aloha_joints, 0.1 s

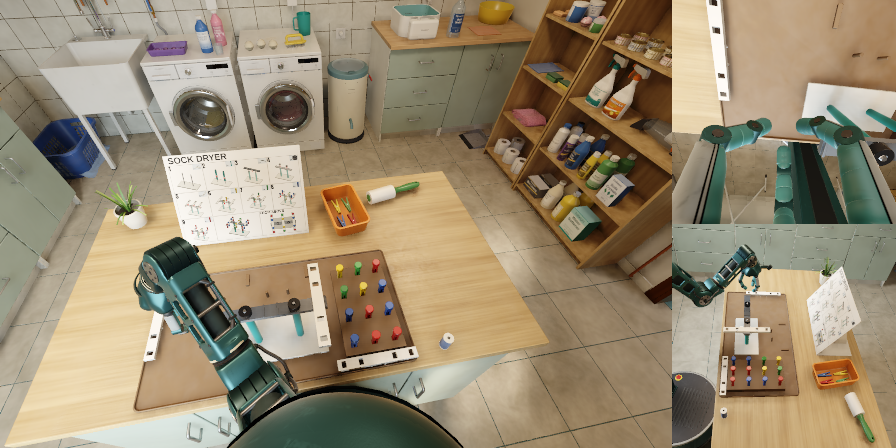R joints -46 26 102 21 -94 154, 376 362 1049, 0 -1 -100, -17 -99 1, 34, tips 0 -26 152, 22 13 152, -22 13 152. Torso joints 801. Base. Head 5 49. Camera 108 6 1693, 66 5 -75, 8 -100 0
[-0.802, 0.459, 1.786, 0.369, -1.641, 2.682, 0.23, 0.000, -0.026, 0.152, 0.022, 0.013, 0.152, -0.022, 0.013, 0.152, 0.801, 0.000, 0.000, 0.000, 0.080, 0.853]

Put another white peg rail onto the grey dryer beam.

[-0.874, 0.513, 1.548, 0.421, -1.492, 2.547, 0.32, 0.000, -0.032, 0.152, 0.029, 0.016, 0.152, -0.029, 0.016, 0.152, 0.801, 0.000, 0.000, 0.000, 0.081, 0.854]
